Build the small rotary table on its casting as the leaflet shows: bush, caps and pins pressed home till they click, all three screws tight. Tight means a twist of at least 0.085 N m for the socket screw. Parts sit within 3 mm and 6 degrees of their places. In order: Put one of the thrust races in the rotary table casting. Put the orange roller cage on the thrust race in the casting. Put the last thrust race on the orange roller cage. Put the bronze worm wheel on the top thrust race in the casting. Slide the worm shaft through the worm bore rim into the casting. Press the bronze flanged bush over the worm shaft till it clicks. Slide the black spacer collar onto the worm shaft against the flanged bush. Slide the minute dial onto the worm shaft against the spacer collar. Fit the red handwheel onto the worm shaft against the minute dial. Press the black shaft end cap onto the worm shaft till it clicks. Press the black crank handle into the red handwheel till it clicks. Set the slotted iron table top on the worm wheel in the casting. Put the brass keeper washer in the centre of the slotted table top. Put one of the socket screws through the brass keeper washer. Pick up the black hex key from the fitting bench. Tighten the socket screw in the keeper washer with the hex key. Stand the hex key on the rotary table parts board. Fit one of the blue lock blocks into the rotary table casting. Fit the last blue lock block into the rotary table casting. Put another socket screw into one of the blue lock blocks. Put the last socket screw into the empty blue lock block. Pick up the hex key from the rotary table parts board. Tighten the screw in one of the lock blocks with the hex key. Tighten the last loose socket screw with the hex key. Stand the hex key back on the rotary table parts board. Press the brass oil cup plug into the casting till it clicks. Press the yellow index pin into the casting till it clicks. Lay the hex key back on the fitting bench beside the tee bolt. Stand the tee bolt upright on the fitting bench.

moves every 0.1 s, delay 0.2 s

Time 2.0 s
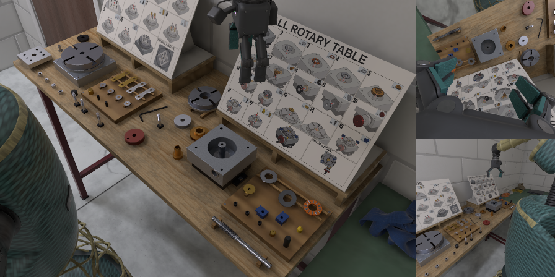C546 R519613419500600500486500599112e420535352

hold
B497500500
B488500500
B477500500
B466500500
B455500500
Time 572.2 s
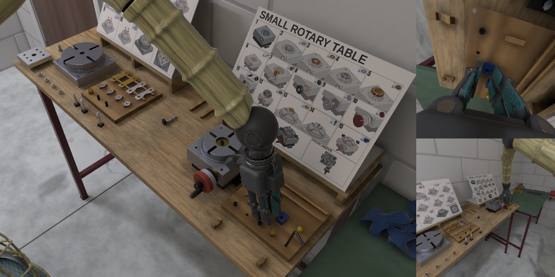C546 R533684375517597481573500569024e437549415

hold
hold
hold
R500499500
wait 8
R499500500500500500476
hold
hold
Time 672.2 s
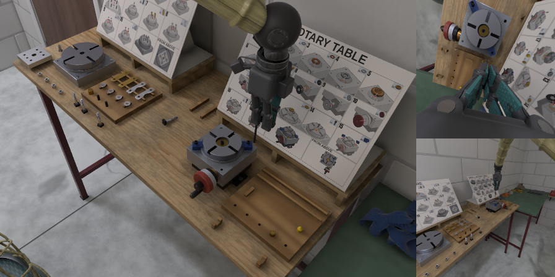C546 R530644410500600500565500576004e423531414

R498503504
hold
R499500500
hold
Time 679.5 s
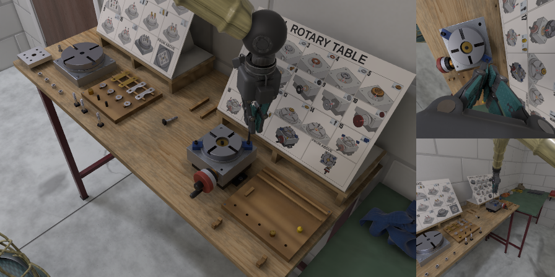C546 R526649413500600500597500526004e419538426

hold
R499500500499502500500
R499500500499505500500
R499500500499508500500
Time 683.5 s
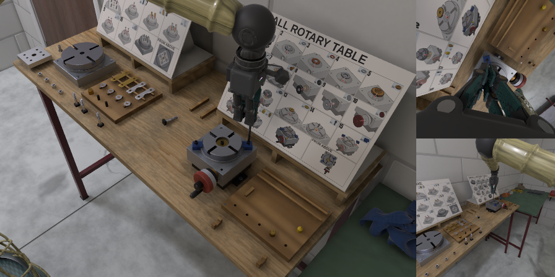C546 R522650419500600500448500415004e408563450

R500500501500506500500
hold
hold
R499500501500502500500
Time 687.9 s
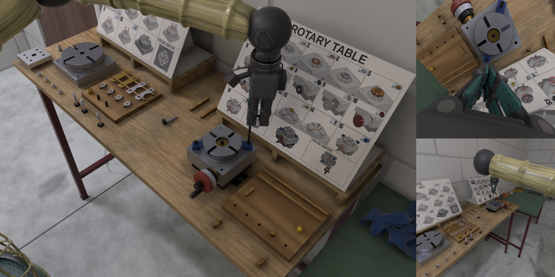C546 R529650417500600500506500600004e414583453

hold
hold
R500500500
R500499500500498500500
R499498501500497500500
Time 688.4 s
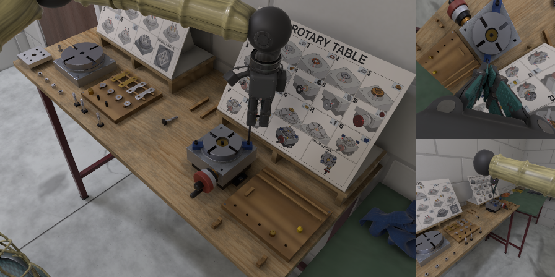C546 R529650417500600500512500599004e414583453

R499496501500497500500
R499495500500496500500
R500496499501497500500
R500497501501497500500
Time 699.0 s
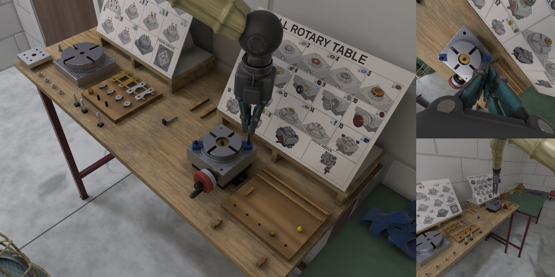C546 R524650413500600500596500472004e415543433

R498500502499519501500
R498500501499519501500
R497500501499518500500
R496500501500518499500
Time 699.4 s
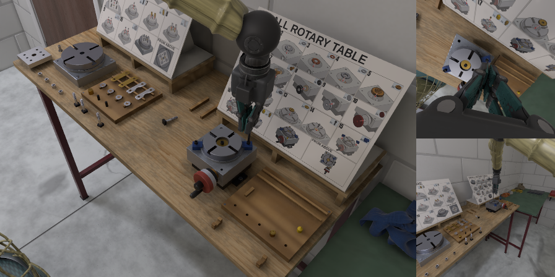C546 R523650414500600500584501446004e414546436

R497500501500518500500
R498500502499519501500
R499500502499519501500
R498500502499518500500
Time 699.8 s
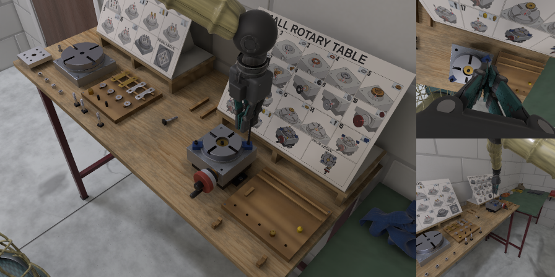C546 R522650414501600501566500425004e412549440

R498500501500518500500
R498500503500519500500
R498500504499519500500
R498500504499518500500
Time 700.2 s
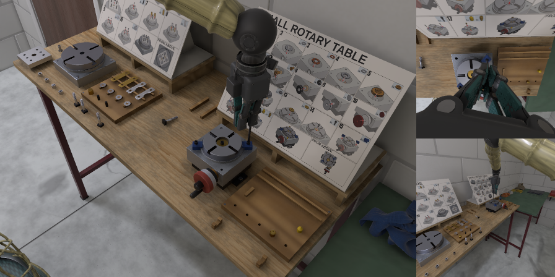C546 R521650415500600500542500409004e411553443

R498500503500518500500
R500500502501518501500
R500500502501518501500
R499500503500518500500
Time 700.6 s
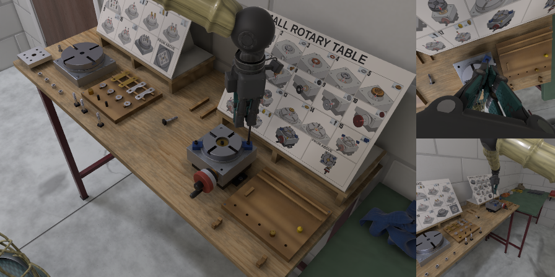C546 R521650417501600499515499401004e409556446

R499500503500519500500
R499500503500519500500
R500500503500518500500
R500500503500518500500
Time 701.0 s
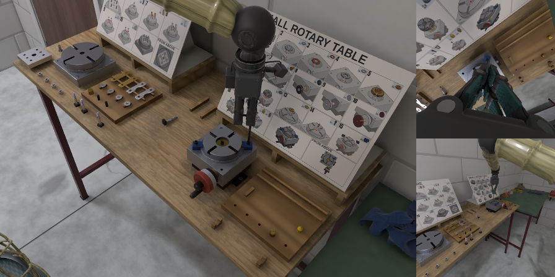C546 R521650418500600500487500401004e409559448

R500500503500518500500
R500500502500516500500
R501499501501514501500
R501499500501510501500
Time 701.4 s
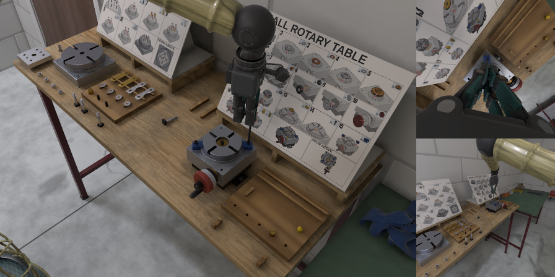C546 R521650419500600499460500408004e408562449

R500500501500506500500
R499500501
R499500499
hold
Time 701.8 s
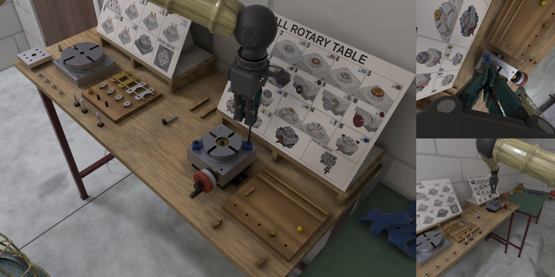C546 R522650419499600500446500416004e409564450

hold
R500500499500502500500
R500500500500505500500
R500500501499509500500
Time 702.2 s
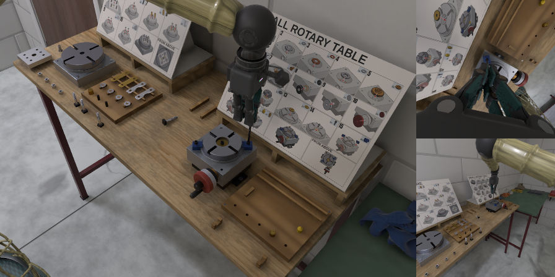C546 R522650419500600500446500416004e409563450

R501500501499512500500
R501500502499515500500
R501500501500517500500
R502500501500518500500
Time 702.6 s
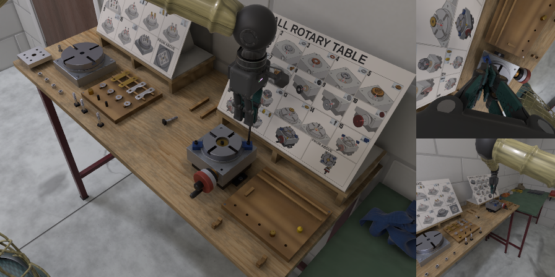C546 R522650419500600500436500423004e409565450

R502500503499519500500
R502500502499519500500
R502500501500518500500
R502500501500518500500
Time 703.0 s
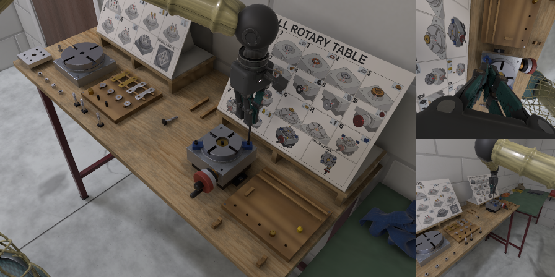C546 R523650420499600500417499444004e409568451

R502500501500518500500
R501500501500519499500
R501500501500519499500
R502500501499518500500
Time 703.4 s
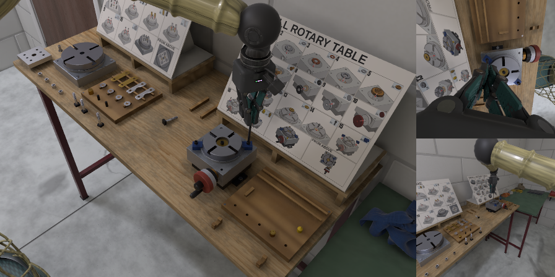C546 R524650421499600500405499469004e410570452

R502500500500518501500
R502500500500519500500
R502500500500519500500
R502500500500518500500
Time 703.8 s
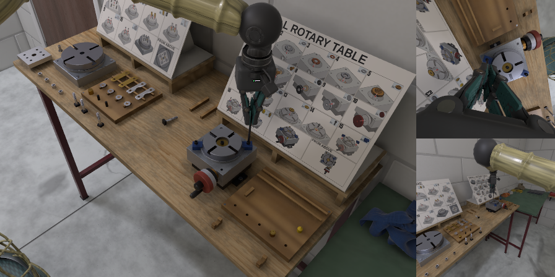C546 R525650421499600500400499497004e410572452

R502500500500518500500
R502500499500519500500
R501500499500518500500
R501500499500518500500
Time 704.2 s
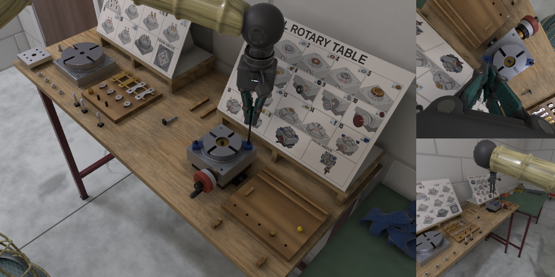C546 R526650421500600500403500525004e411575453

R501500499500519500500
R501500498500519500500
R502500498500518501500
R502500499499518501500
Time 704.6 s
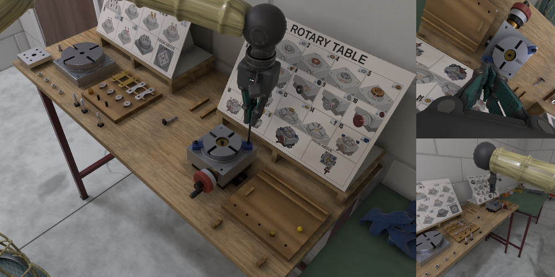C546 R527650420500600500414500551004e412576453

R501500499499519500500
R501500497500519500500
R501500497500518500500
R500500498500518500500
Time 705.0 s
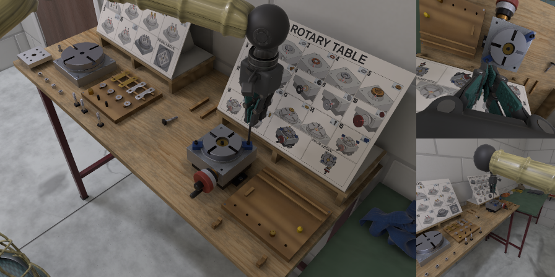C546 R528650420500600500432500573004e413578453

R500500499499519500500
R500500498499519500500
R501500497500518501500
R500500498500518501500
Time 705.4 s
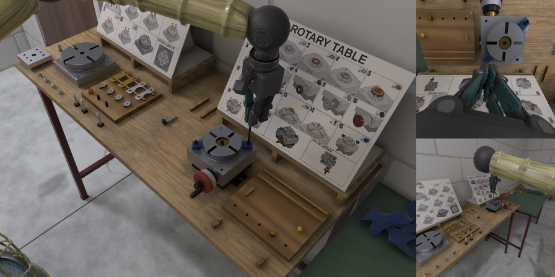C546 R528650419500600500455500590004e413580453

R499500498500518500500
R499500499499518500500
R499500498500518500500
R500500498500516501500
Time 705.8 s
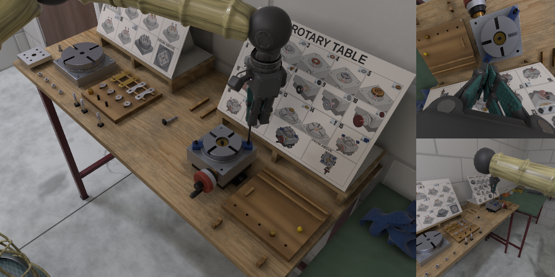C546 R529650418500600500482500598004e414581453

R500500498500514501500
R499500499500510500500
R499500499500506500500
R499500500500503500500
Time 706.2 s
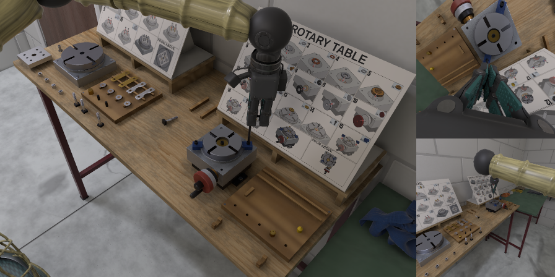C546 R529650417499600500506500600004e415583453

R499500500
hold
hold
R499500501500499500500
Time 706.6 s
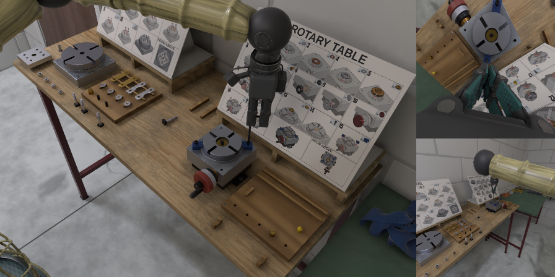C546 R529650417500600500512500599004e414583453

R499499501
R500498501500497501500
R500497501500496501500
R499496501500496500500
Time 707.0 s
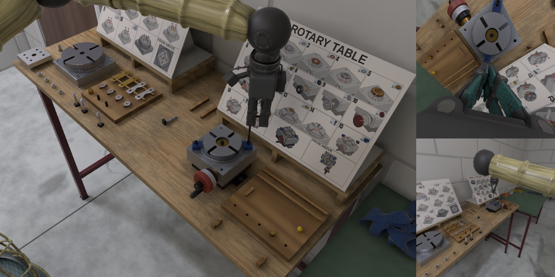C546 R529650417500600500511500599004e414583453

R499496500501496499500
R499496500501497500500
R499498500500498500500
hold
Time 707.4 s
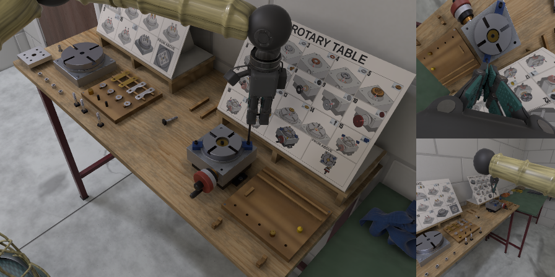C546 R529648417500600500505500600004e414582453

hold
R500499499
hold
R500499500
